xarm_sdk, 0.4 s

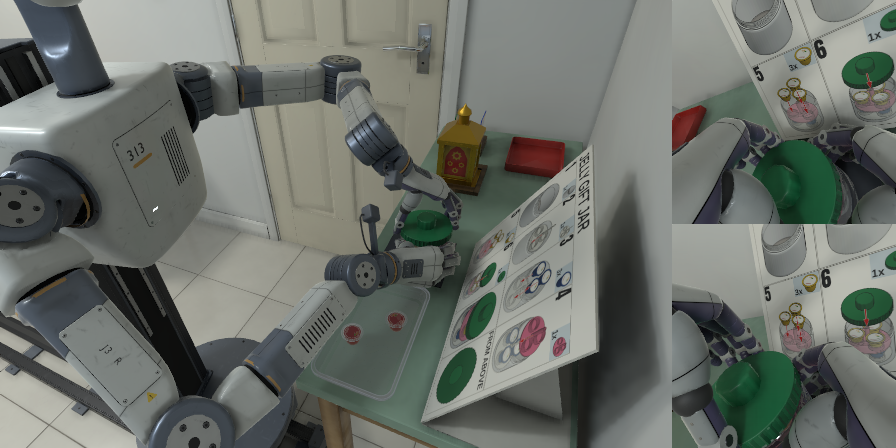R 569 124 48, 5 89 -46, 100 -5 1, 88, tips 15 -8 124, 21 95 126, 4 95 125, -13 89 122, -27 90 109. L 568 143 86, 1 -1 -100, -95 -30 -1, 96, tips 15 13 122, 21 -102 125, 4 -101 125, -13 -95 121, -28 -97 106. Base. Camera 567 -510 602, -22 76 -61, 97 22 -8
right.set_servo_cartesian([568.6, 123.9, 47.6, 179.3, -62.6, 87.5])
right.set_gripper_position(777)
right.move_thumb(15.0, -7.8, 124.3)
right.move_index(21.2, 95.5, 125.6)
right.move_middle(4.1, 94.5, 125.5)
right.move_ring(-12.7, 89.4, 121.8)
right.move_little(-27.4, 90.4, 108.8)
left.set_servo_cartesian([568.3, 143.1, 85.5, -179.7, -0.6, -72.4])
left.set_gripper_position(850)
left.move_thumb(14.9, 12.8, 122.4)
left.move_index(20.9, -102.2, 125.0)
left.move_middle(4.0, -100.9, 125.0)
left.move_ring(-12.6, -95.0, 121.4)
left.move_little(-27.8, -96.6, 106.2)
base.move(0.0, 0.0, 0.0)

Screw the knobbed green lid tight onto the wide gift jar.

right.set_servo_cartesian([568.8, 124.1, 47.6, 179.3, -62.6, 87.5])
right.set_gripper_position(644)
right.move_thumb(15.7, 27.3, 127.3)
right.move_index(20.6, 71.5, 126.2)
right.move_middle(4.1, 82.9, 124.3)
right.move_ring(-13.0, 87.1, 122.1)
right.move_little(-27.4, 91.1, 108.0)
left.set_servo_cartesian([567.4, 142.6, 85.4, -179.7, -0.6, -72.4])
left.set_gripper_position(725)
left.move_thumb(16.4, -32.9, 126.0)
left.move_index(20.3, -74.6, 126.0)
left.move_middle(4.0, -84.9, 125.1)
left.move_ring(-12.6, -90.3, 122.5)
left.move_little(-27.7, -93.2, 107.7)
